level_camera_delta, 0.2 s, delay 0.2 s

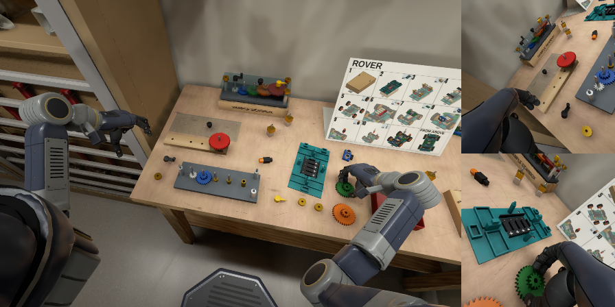R 392 661 325, 0 100 0, -15 0 99, 40, tips 15 19 124, 24 74 125, 6 75 125, -10 40 66, -22 39 60. L -293 522 405, 0 100 0, -60 0 -80, 90, tips 15 6 124, 24 -99 125, 7 -99 125, -10 -40 66, -21 -39 59. Base. Head 12 55. Camera 685, 0 82 57, 100 0 0

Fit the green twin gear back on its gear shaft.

R500500500500500500483t500511499i499493500m500491499r500500500l501500499 L500500500500500500501t500500500i500499500m500500500r500500500l500499499 E500500
